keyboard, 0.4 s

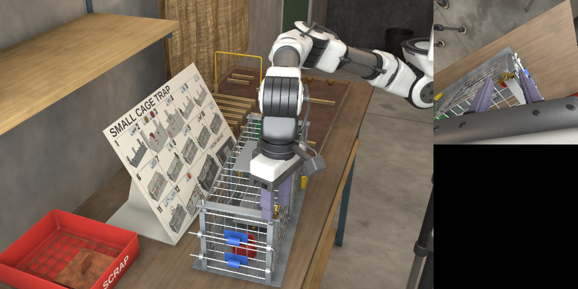R 98 548 696, 0 100 0, -62 0 -79, 46. Base. Camera 732, -1 51 86, 100 2 0

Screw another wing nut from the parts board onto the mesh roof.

> d6 r59 w24 q3
